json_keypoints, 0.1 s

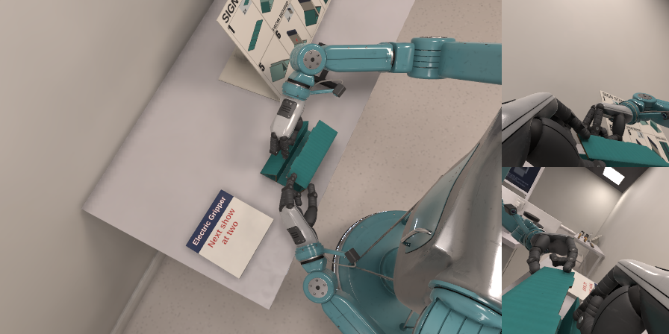R 467 25 67, -20 40 -89, 6 92 40, 0, tips 21 44 80, 17 48 125, 6 44 74. L 394 73 80, 34 -91 -26, -80 -14 -58, 20, tips 15 -23 125, 15 -74 126, 7 -43 74. Base. Camera 293 322 973, 24 -24 -94, -84 -53 -8
{"right": {"points": [491.0, -23.1, 173.9, 466.9, 16.0, 62.5, 468.1, 34.3, 70.5], "thumb": [21.1, 44.3, 80.1], "index": [17.1, 48.1, 124.6], "middle": [5.8, 43.6, 74.3]}, "left": {"points": [353.1, 181.5, 110.6, 377.4, 70.1, 68.2, 409.9, 75.6, 91.7], "thumb": [15.4, -23.0, 124.7], "index": [15.0, -73.8, 126.1], "middle": [6.5, -43.2, 74.3]}, "base": [0.0, 0.0, 0.000]}

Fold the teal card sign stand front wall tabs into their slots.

{"right": {"points": [490.0, -21.4, 163.7, 465.4, 15.9, 51.9, 466.6, 34.3, 59.5], "thumb": [21.4, 44.6, 80.7], "index": [17.1, 47.1, 123.6], "middle": [5.7, 43.7, 75.0]}, "left": {"points": [356.1, 178.9, 99.6, 389.2, 69.3, 61.7, 409.9, 74.5, 72.3], "thumb": [15.4, -27.6, 123.7], "index": [15.5, -67.3, 125.1], "middle": [6.6, -43.2, 72.3]}, "base": [0.0, 0.1, 0.000]}
